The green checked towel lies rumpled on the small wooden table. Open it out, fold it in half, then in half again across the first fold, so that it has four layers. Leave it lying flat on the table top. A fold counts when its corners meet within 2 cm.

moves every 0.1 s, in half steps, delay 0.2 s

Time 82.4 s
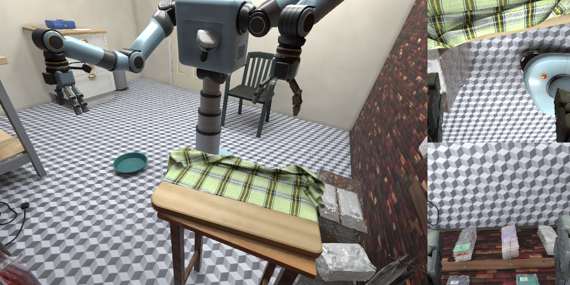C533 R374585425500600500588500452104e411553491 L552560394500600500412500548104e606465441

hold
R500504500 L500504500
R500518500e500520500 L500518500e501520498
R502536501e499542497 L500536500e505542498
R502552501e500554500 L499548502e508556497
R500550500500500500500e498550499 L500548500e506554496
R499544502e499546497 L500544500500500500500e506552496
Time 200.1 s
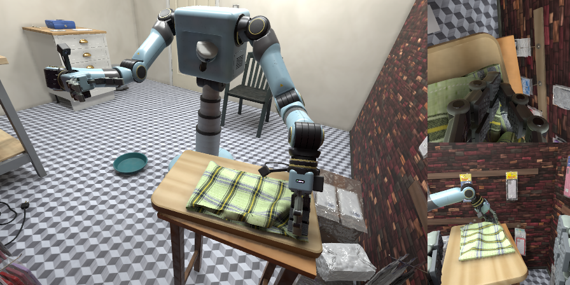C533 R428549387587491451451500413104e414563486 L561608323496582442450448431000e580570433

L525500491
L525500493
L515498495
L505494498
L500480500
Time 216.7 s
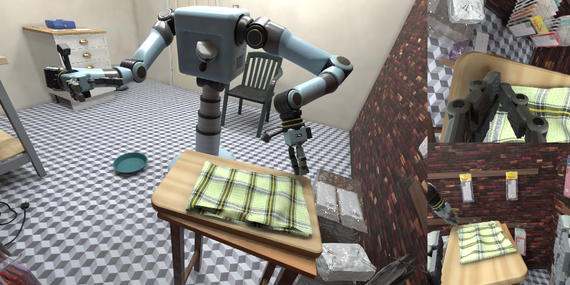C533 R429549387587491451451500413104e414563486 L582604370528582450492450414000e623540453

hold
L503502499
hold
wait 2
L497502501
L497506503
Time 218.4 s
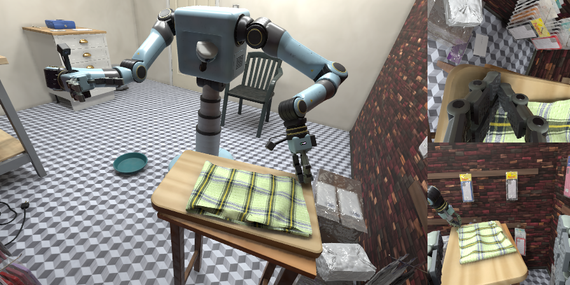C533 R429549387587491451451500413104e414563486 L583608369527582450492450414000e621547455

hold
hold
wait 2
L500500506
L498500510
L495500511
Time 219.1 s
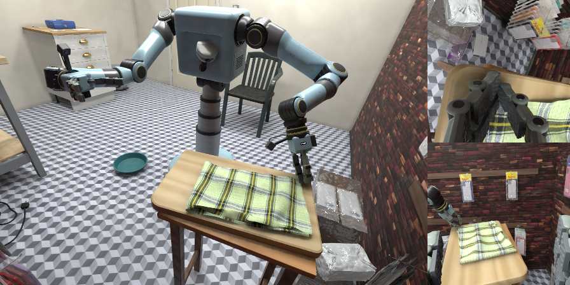C533 R429549387587491451451500413104e414563486 L583608369527582450492450414000e621547455

L495500511
L497500512
L495500511
L496498509
L497498507
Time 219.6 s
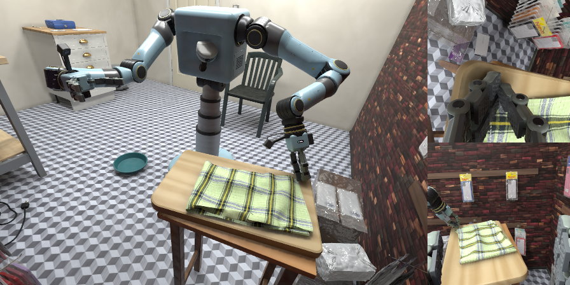C533 R429549387587491451451500413104e414563486 L582608372527582450492450414000e622544455

hold
hold
L500500500
hold
R500498500 L500498500
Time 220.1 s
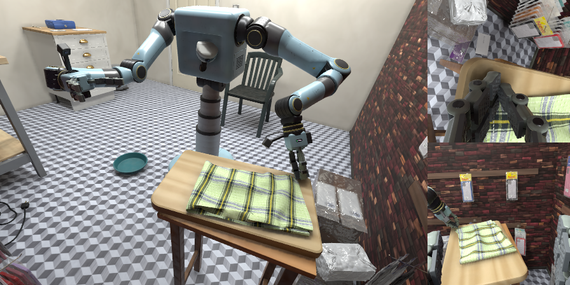C533 R429549387587491451451500413104e414563486 L581608373527582450492450414000e622544455

R499486502e500488500 L500488500e499494502
R501468503e499468502 L500470500e498486506
R501452503e500450500 L502454501e499474508
R501448503e500444500 L501448503e500466506
R500452500e500446500 L499450502e500466506
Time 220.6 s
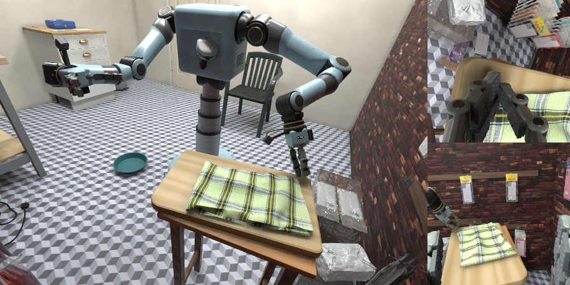C533 R429541388587491452451500413104e414557486 L582601373527582450492450414000e622540455

R500460500e500448500 L500458500e496478509
R500472500e499450502 L500472500e489498515
Re499470502 Le491508511
hold
hold
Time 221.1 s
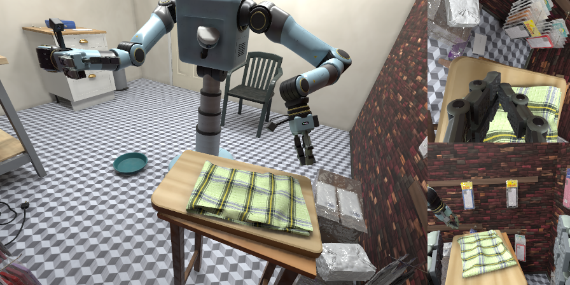C533 R429534387587491452451500413104e414544486 L582593373527582450492450414000e621536458

L500496500
hold
R499498502 L499498502500502500510
L496500500502512494507
L493502501504522486508
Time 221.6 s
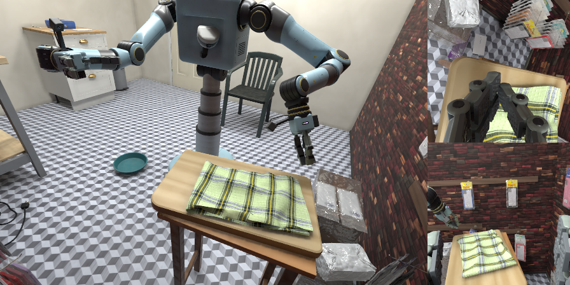C533 R429534387587491451451500413104e414544487 L581593373527582450490450414003e621536458

L491504501504528484500
L489504500504530484503
L489504500504530484500
L491504501504528484504
L490504502504528484500
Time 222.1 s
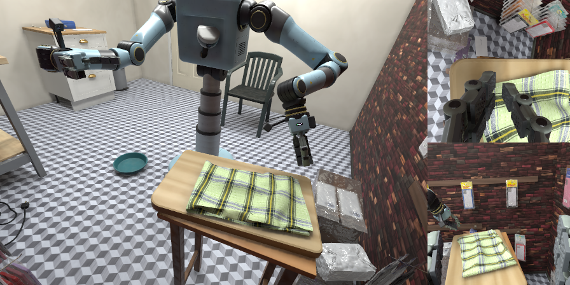C533 R429534387587491451451500413104e414544487 L579594373525581447464457417008e620539460

L490504502504530484500
L491504501504530484503
L491504501504528484505
L489504500504528484500
L489502500504530484503
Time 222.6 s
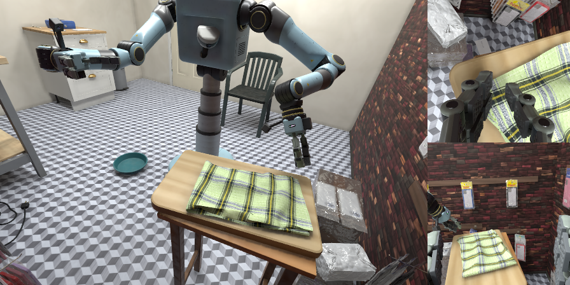C533 R429534387587491451451500413104e414544487 L576596373522580444435469431017e619542461

L491502501504530484500
L490504502504528484503
L488504502504528484500
L489504500504530484500
L491506501504530484500
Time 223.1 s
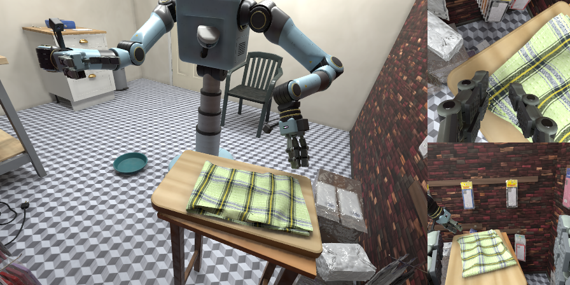C533 R429534387587491451451500413104e414544487 L574597373519579442416482449023e619543462

L490508502504528484505
L490508502504528484500
L491508501504528484500
L491510501504530484500
L491514501504530484500
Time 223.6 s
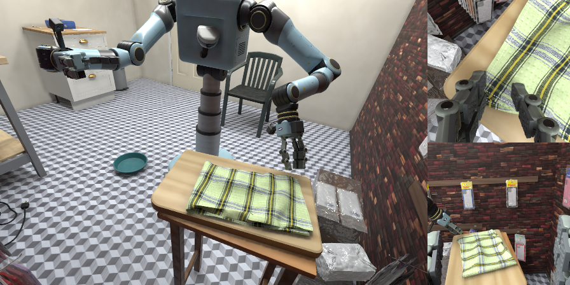C533 R428534387587491451451500413104e414544487 L571599373514579441404498473028e618545464

L491520501504528484500
L493522501504526486500
L495514502501516492500
L499504502501506498500
hold
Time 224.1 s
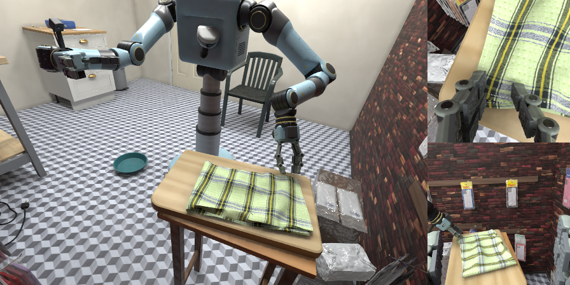C533 R429534387587491451451500413104e414544487 L569604373510580440401511497028e616550466

hold
L501504498502500496495
L502506496
L499508497500500496500
L496508500
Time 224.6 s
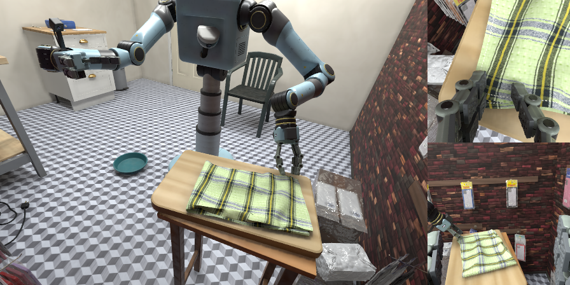C533 R428534387587491451451500413104e414544487 L569605373511580441401512498023e615551466

L497504501500500500500
hold
hold
hold
L500500500
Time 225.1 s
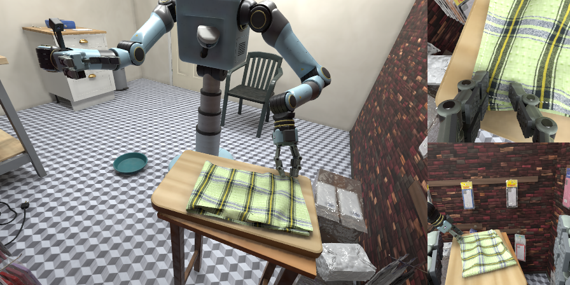C533 R428534387587491451451500413104e414544487 L569606372512580441401513498023e613554467

L500504500
L499506502
L499504502
L500504500
hold
L500502500
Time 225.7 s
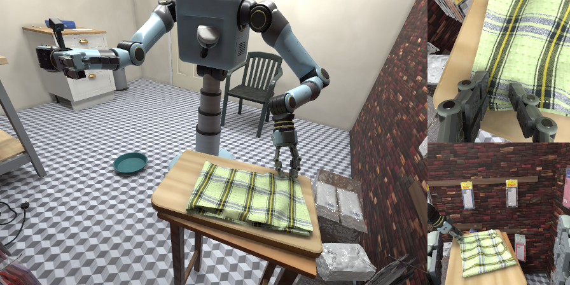C533 R428534387587491451451500413104e414544487 L569608372512580441401513498023e612555467

hold
L500502500
L500500500
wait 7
L502502501
hold
hold
L500498500
L500496500
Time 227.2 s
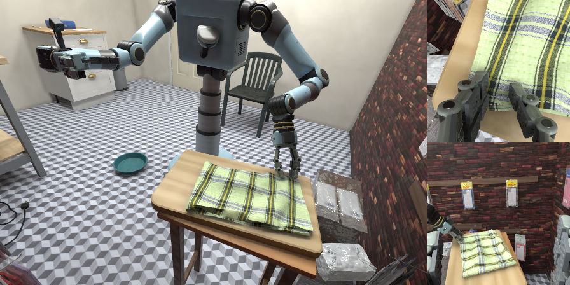C533 R428534387587491451451500413104e414544487 L569608373512580441401513498023e612555468

L501496503
L501498507
hold
L499502502499502497500
L500504500500504496500
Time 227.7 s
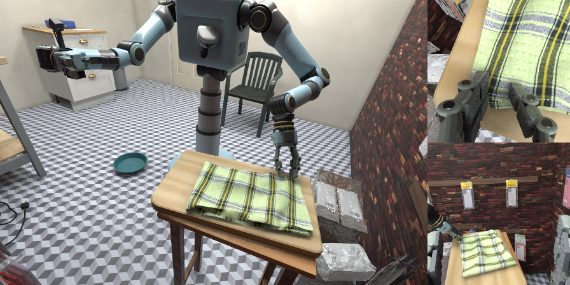C533 R429534387587491451451500413104e414544487 L569607373512580441401513498023e613554468

L499502502502504496500
L497502501
L496502500499500502504
L496500500498502504500
L497500501500502504506
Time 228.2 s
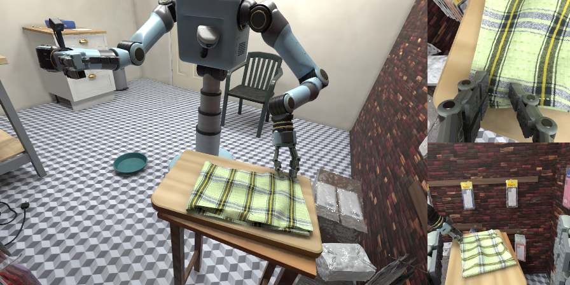C533 R429534387587491451451500413104e414544487 L568608373512580441401515500025e612556468

L497502501500502504500
L497502503499502502504
L495500502499502502500
L496500500501502503503
hold
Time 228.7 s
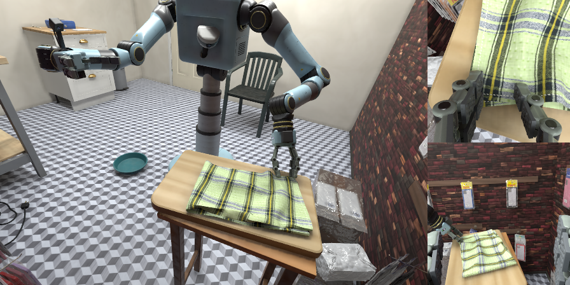C533 R428534387587491451451500413104e414544487 L567608374508580440401512502036e614554468

hold
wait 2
L503500497497490507500
L506498496496480516500
L508498492497478516500
L509498489499482513500
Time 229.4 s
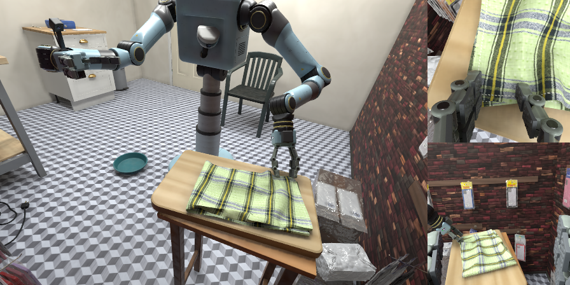C533 R428534387587491451451500413104e414544487 L567608373508580440400508498037e615553468

L509500489499490508500
L508500490
L508500490
L508500490500500500500
hold
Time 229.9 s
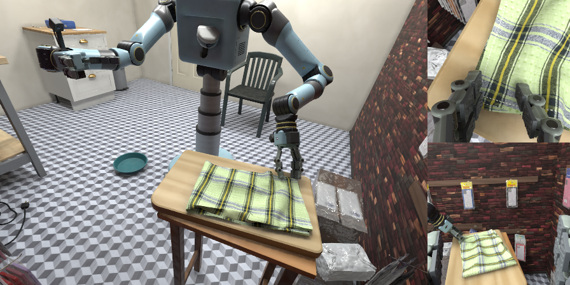C533 R428534387587491451451500413104e414544487 L570607371508580440401500487037e615551466

hold
hold
L500502500
L500498500
L500490500
L499478502
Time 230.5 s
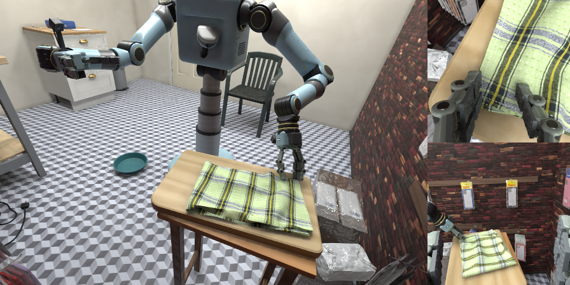C533 R428534387587491451451500413104e414544487 L570607370508580440401500487037e615551466

L496462505
L493464506
L497482503
hold
hold
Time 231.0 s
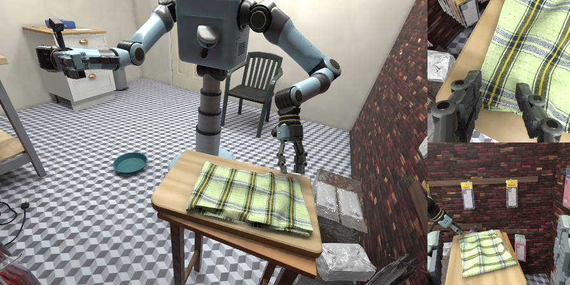C533 R428534387587491451451500413104e414544487 L569601371508580440401500487037e618545463

hold
L503492462502492505488
L507488422504486512476
L506488407505484515500
L508490408505484513477
L506492407504486512500
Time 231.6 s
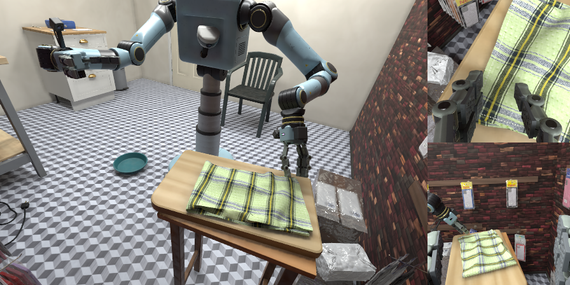C533 R428534387587491451451500413104e414544487 L571599360507581442402494480024e610552457

L505500406502486512495
L504508408502486512500
L503514415502488510500
L500520433500492506500
L497522455
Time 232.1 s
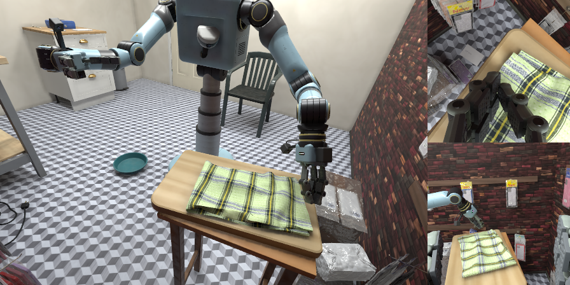C533 R429534387587491451451500413104e414544487 L572600335504585447407484467000e588557440

L498514480498498499500
hold
hold
hold
L500500500
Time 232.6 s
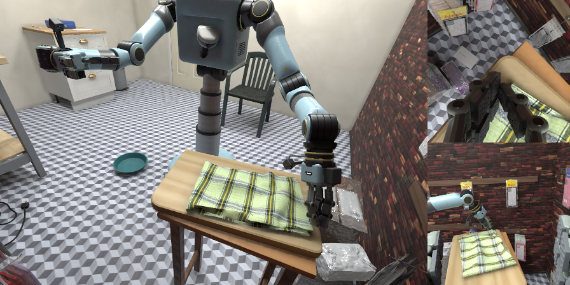C533 R428534387587491451451500413104e414544487 L572604327504585448408482464000e581556436

L502504501
L503508499
L503508499
L502506501
L501506503
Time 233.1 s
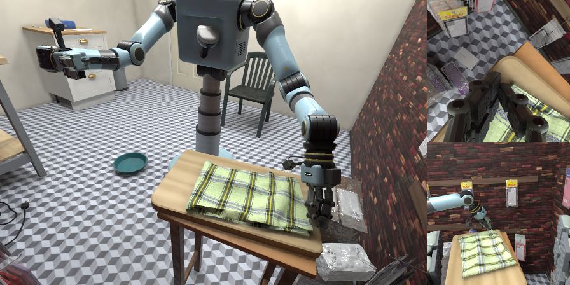C533 R429534387587491451451500413104e414544487 L572605327504585447408482464000e580556436

hold
L500504500
hold
L500502500
hold
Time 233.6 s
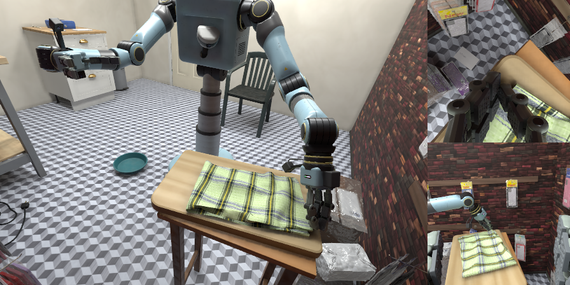C533 R429534387587491451451500413104e414544487 L572607327504585447408482464000e580556436

L499502502
hold
L500502500
L500502500
hold
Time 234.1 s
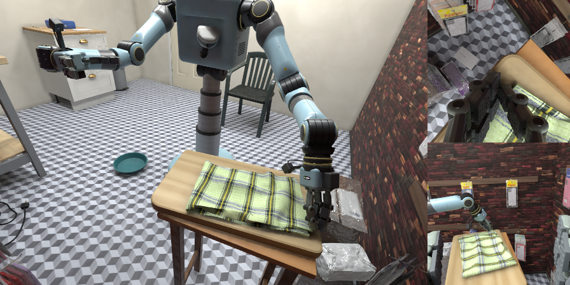C533 R429534387587491451451500413104e414544487 L572608327504585447408482464000e580556436

L501504503
L500500500
hold
hold
hold
hold
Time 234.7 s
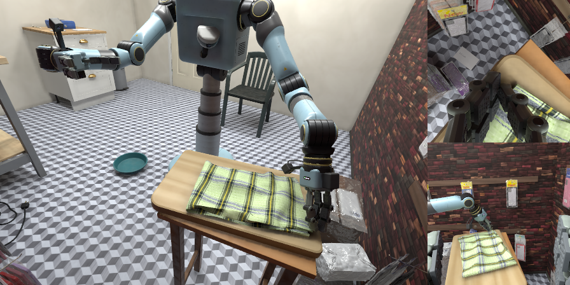C533 R428534387587491451451500413104e414544487 L572608327504585447408482464000e580556436

hold
L501500498
L500500496
L499500493
L497500492
L496500490
L496500490
L498500490
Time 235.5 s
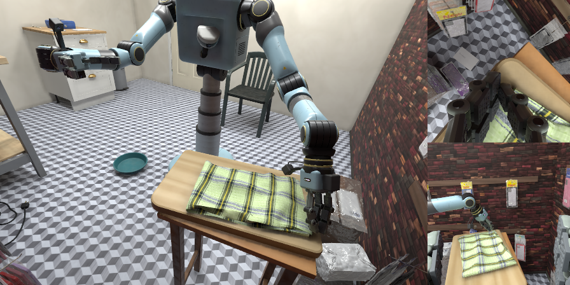C533 R428534387587491451451500413104e414544487 L571608324504585447408482464000e577555434

L499498493
L498500495
hold
hold
hold
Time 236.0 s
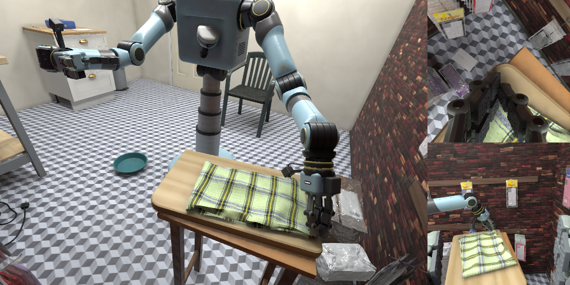C533 R429534387587491451451500413104e414544487 L571608323504585447408482464000e575554432

hold
L501500503
L502500505
L502500510
L504500512
L502500512
L502500510
hold
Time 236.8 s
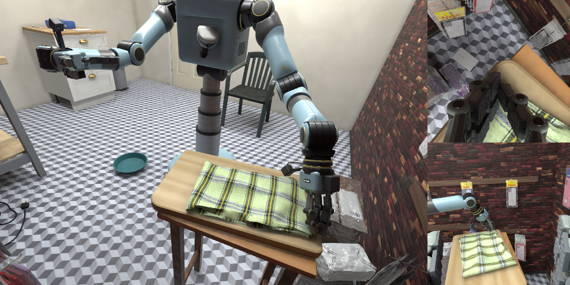C533 R428534387587491451451500413104e414544487 L571608325504585447408482464000e578556434

L501498503
L499492502
L501484503
L501472507
L502464510
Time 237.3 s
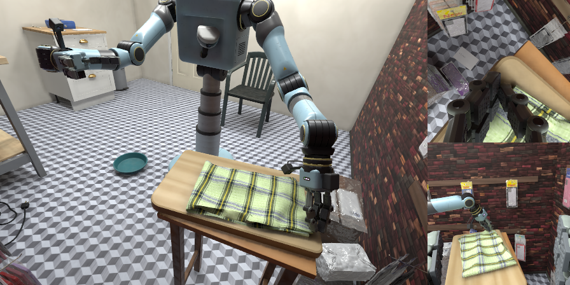C533 R429534387587491451451500413104e414544487 L572606326504585447408482464000e579556435

L501474507
L499490502
hold
hold
L504494517504486502510
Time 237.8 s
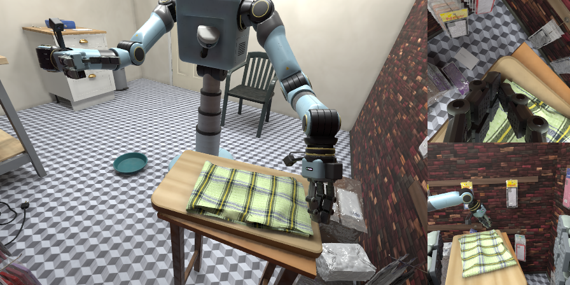C533 R428534387587491451451500413104e414544487 L572601327504585447408482464000e582556436

L508490534510472502509
L509488541513466501500
L509488541512466503503
L509492541512466503500
L511496541513466501507
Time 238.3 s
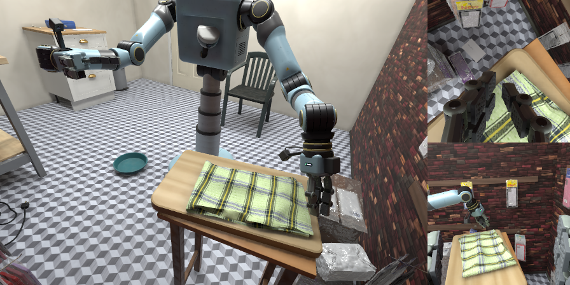C533 R428534387587491451451500413104e414544487 L573599335514589456419484443009e583556438

L510498543513466501500
L509500545513466501503
L511500546513466501500
L512502544512466503504
L512502544512466503500
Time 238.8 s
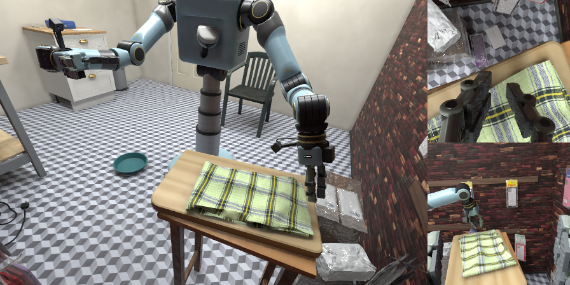C533 R428534387587491451451500413104e414544487 L576599347524593472441491420019e584557439

L510502543514466502504
L509502545514464502500
L509504545513464501503
L511504546513466501500
L509510545512468503500
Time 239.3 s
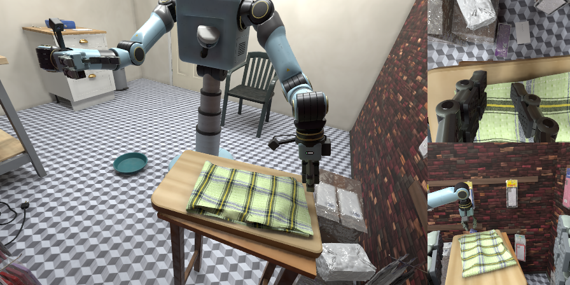C533 R428534387587491451451500413104e414544487 L578600358528596491470499405030e585557439

L509524541512468503500
L508534532510472502500
L503524519508484501500
L501508507
L499498502500498500500
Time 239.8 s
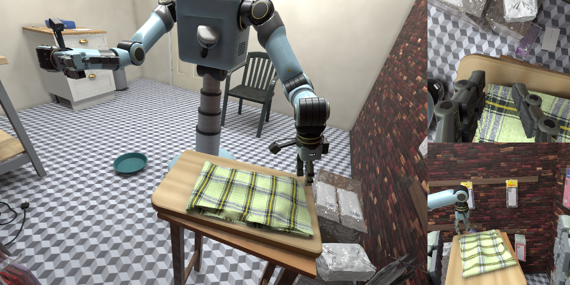C533 R429534387587491451451500413104e414544487 L581606368527596507495508400030e586558440

hold
hold
hold
L501502503
L500506506
L499508508
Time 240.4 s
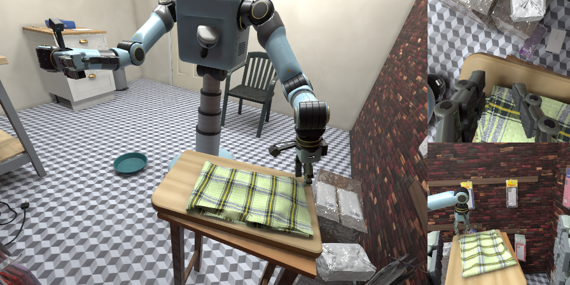C533 R428534387587491451451500413104e414544487 L580606368527596507496508400030e586558441

L498508504
L499508502
L500506500
L502504501
L500502500
